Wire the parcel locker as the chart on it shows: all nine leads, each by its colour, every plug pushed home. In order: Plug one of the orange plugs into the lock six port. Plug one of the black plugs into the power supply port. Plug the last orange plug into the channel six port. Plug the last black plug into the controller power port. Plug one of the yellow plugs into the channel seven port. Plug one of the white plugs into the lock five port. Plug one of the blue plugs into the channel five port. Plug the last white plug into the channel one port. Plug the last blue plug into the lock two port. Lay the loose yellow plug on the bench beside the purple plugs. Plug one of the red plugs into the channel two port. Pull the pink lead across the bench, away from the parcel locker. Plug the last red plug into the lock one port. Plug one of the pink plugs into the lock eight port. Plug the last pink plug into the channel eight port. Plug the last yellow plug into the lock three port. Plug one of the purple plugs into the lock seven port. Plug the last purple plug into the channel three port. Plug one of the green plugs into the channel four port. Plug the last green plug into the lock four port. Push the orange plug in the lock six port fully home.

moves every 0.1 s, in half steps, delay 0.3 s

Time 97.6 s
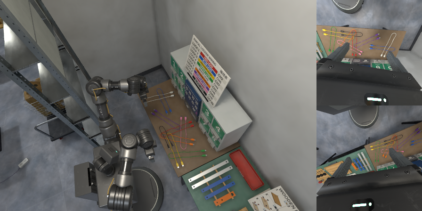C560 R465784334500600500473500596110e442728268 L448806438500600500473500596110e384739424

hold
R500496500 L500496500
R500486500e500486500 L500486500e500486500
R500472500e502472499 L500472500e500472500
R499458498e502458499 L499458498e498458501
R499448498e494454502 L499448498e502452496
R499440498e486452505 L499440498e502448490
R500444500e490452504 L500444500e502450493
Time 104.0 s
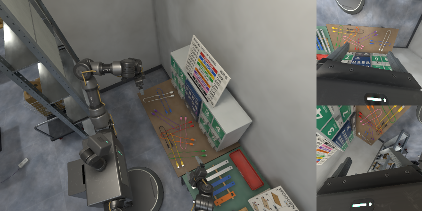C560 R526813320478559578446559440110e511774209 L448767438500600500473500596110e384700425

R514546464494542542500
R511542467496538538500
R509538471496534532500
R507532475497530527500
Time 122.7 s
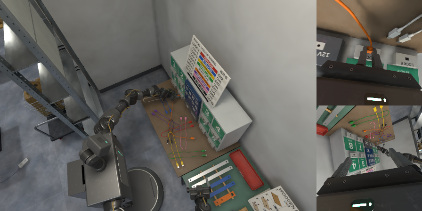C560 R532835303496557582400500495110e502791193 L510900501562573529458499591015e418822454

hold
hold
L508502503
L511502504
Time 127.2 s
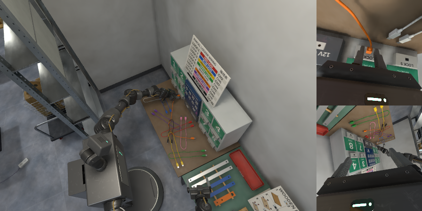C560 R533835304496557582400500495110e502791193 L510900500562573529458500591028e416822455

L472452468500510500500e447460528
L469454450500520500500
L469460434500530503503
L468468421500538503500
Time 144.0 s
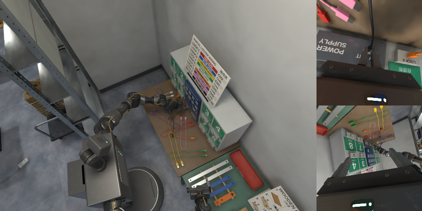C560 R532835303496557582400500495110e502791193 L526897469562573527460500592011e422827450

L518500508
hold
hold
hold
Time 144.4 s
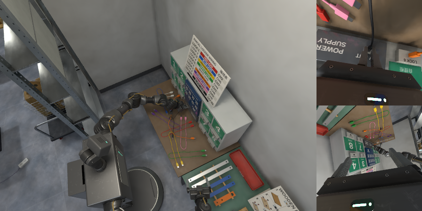C560 R532834303496557582400500495110e502791193 L527897469562573527460500592011e424826450

hold
hold
hold
hold
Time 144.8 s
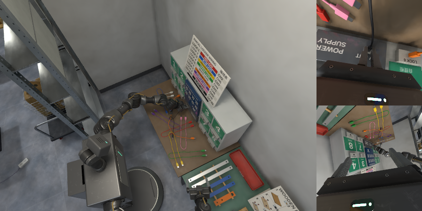C560 R532834303496557582400500495110e502791193 L527897469562574527460500592011e424826450

hold
L515500508
L511502506e501496502
L507502505
L503502503
L500502500
L497502497
hold
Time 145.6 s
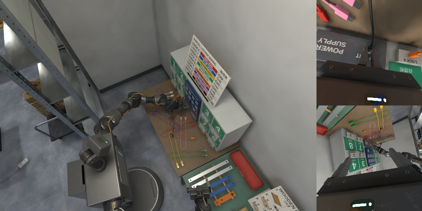C560 R532835303496557582400500495110e502791193 L527897469562573527460500592011e424826450

L497500497
hold
hold
hold
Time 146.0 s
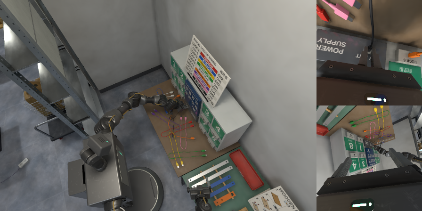C560 R533835304496557582400500495110e502791193 L527897469563572528459500591011e422826451

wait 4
L496500498500500500515
hold
hold
hold
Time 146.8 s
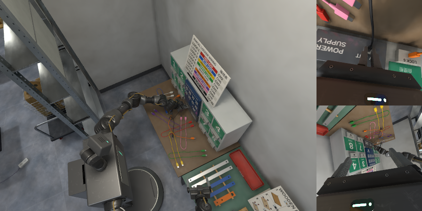C560 R533835304496557582400500495110e502791193 L527897469563572528459500591011e422826450

hold
hold
L496494498
L490484495
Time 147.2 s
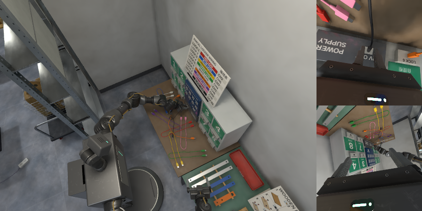C560 R532835304496557582400500495110e502791193 L527897469563572528459500591026e422826451

L485470492
L479460489
L477454477498502501500
L477456462500506503505
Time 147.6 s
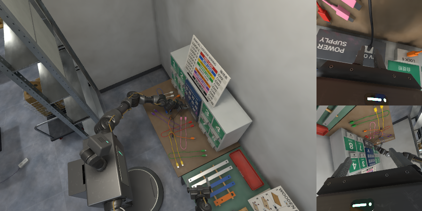C560 R533835304496557582400500495110e502791193 L526896469563572528459500591026e421826451

L486466438500512503500
L491480417500518503503
L499492402498522501500e502500499
L503496397498524501500
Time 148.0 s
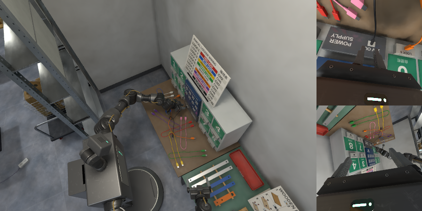C560 R532835304496557582400500495110e502791193 L522888464563573527461500592026e416822455

L505500397498524501500
L508504397500522503500
L518512399500522503500
L527518400498522501504
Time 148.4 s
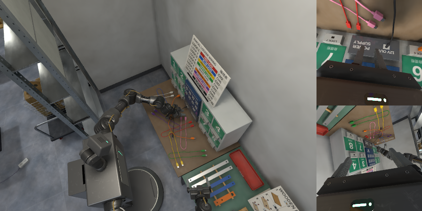C560 R533835304496557582400500495110e502791193 L521885444566574517475500597029e416822455

L532522400500522500500e542524469
L531524401500522500500
L531524404500520500497
L527528410500520500500
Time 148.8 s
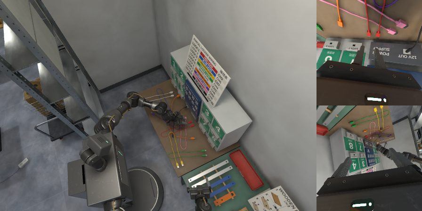C560 R532835304496557582400500495110e502791193 L525887425566574507489500599033e421826451

L525534425500516500500
L521540442500512500500
L517544461500508500500
L513544475e514516477
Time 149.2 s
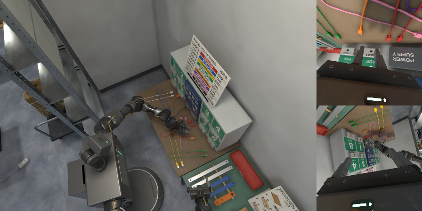C560 R533835304496557582400500495110e502791193 L530892409567574499501500600030e429831444

L510538484
L508530488500502500500
L506520492
L505512496
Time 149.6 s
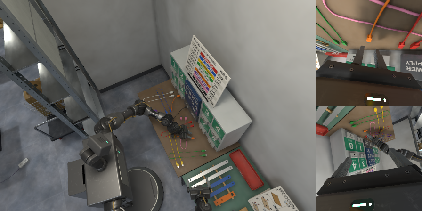C560 R533835304496557582400500495110e502791193 L534900400567575495508500600030e433836438

L502506499
hold
hold
hold
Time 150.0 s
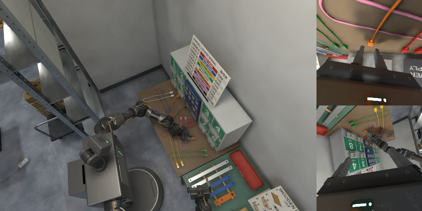C560 R533835304496557582400500495110e502791193 L535905398566575494509500600030e435837435

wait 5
L500504500
L503510500
L506518500499500498500
L508522503
L508522503
L508518503500498500500
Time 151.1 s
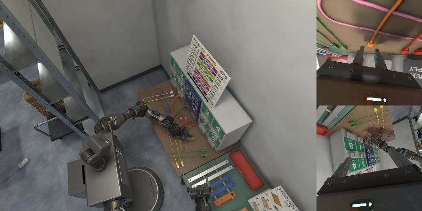C560 R532835304496557582400500495110e502791193 L535905398566575495509500600030e435838434

L506512500
L503508500
L500504500
hold
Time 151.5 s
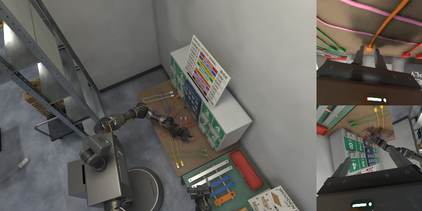C560 R533835304496557582400500495110e502791193 L537910399567574494508500600030e436839432

hold
hold
hold
hold
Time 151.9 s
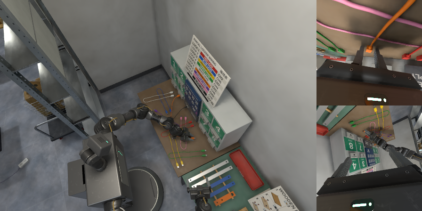C560 R533835304496557582400500495110e502791193 L537911399567574495508500600030e436840431

hold
hold
hold
L500500500500500500470
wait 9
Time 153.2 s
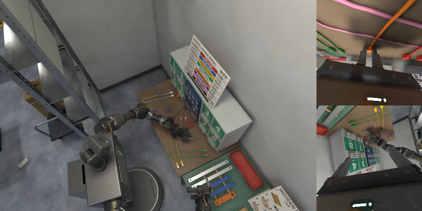C560 R532835304496557582400500495110e502791193 L537911399567574495508500600016e436840431

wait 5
L500492500
L500482500
L501468502
L500458503
L497444505
L492436512500496500500e497470530
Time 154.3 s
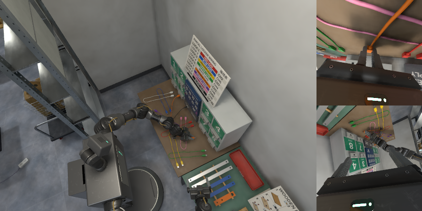C560 R533835304496557582400500495110e502791193 L537909399567574495508500600015e436839432

L483428526500492500500
L475428538500488500500
L467430550500486500500
L465432554500484500500
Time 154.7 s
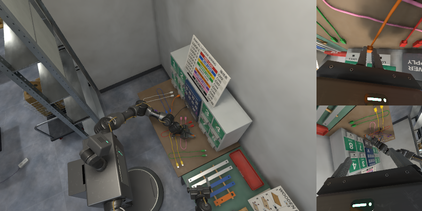C560 R533835304496557582400500495110e502791193 L537898401567574496506500600015e435836436

L464432556500482500500
L465434554500482500500
L464434556500484503500
L465436557500484503500e482456534
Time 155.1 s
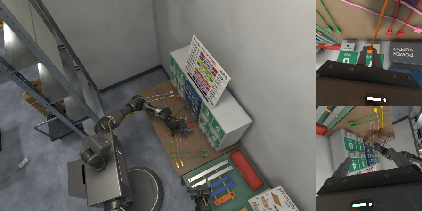C560 R532835304496557582400500495110e502791193 L530884410567574502496500600015e430830444

L469438565501482502500
L474444571500480500500
L479448577500480500500
L482452580498480501500
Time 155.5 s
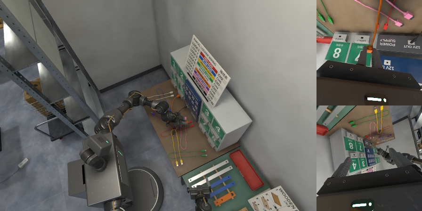C560 R533835304496557582400500495110e502791193 L523872421566574510485500599015e425822451

L483456578500480500500
L485456580500480500500
L488460571501482502500
L494464566500486500500
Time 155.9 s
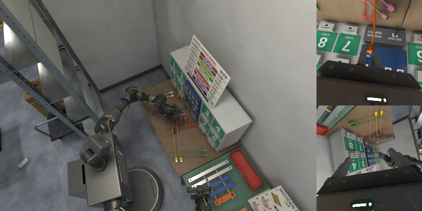C560 R532835304496557582400500495110e502791193 L519862435565574518472500596015e422815456

L502472557500488500500
L508480549502492499500e498480507
L512486538503494500500
L509490529
